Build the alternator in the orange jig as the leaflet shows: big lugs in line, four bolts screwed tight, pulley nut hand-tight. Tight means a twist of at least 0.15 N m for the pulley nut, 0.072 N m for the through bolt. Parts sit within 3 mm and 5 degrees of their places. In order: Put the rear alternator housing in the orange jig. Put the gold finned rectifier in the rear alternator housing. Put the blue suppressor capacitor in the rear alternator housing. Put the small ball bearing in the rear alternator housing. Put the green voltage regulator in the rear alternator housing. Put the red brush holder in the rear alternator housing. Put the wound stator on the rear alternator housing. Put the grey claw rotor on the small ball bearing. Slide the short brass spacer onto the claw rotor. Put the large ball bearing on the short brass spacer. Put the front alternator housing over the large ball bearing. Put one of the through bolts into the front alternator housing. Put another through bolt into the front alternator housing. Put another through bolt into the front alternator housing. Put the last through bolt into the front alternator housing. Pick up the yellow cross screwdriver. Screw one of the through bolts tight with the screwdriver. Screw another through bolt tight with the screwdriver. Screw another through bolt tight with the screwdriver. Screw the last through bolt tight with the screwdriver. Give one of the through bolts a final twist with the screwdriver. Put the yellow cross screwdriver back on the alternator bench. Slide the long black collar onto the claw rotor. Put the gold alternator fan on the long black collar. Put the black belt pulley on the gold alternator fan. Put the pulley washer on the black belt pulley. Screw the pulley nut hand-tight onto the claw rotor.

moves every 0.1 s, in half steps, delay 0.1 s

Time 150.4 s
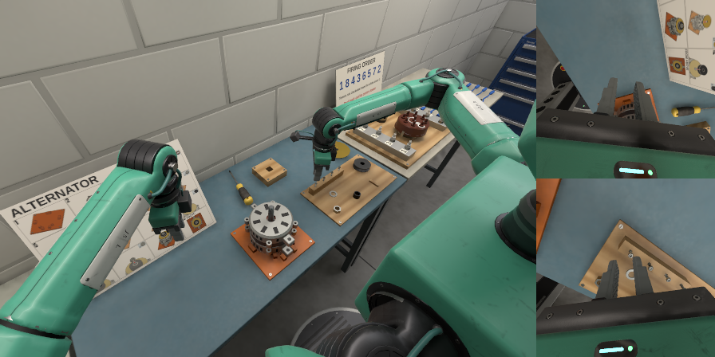C545 R542655408500600500508500600021e632585432 L445624327500600501478499597024e432586236

L476496475499486501500
L492498491
L501498499
hold
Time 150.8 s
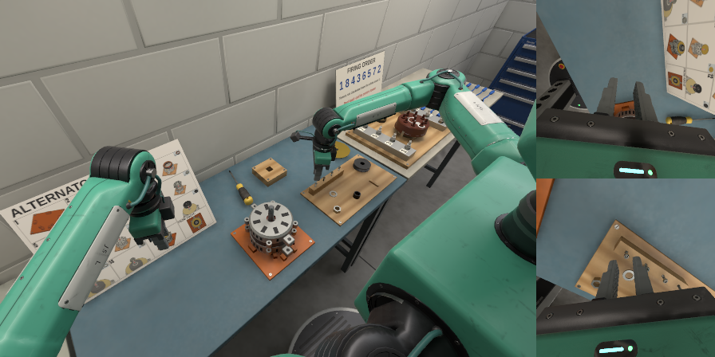C545 R542655408500600500508500600021e632585431 L442624324500600501472500596024e433587233

hold
hold
R500522500500502503500
R499542501e496518501
R500544500
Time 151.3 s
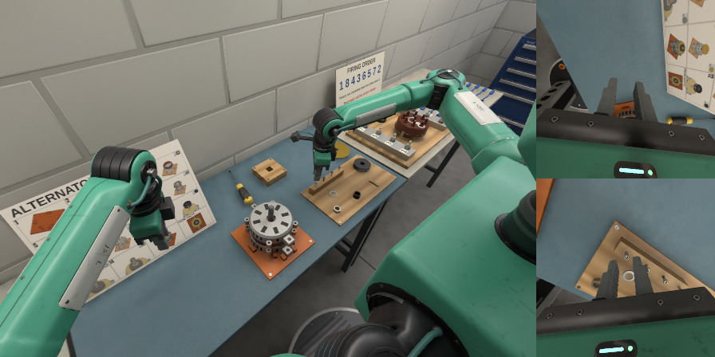C545 R542657408500600500509500600021e632586432 L442624324500600500472500596024e433587233

R501530499500500500500
R501514499
R503504497
hold
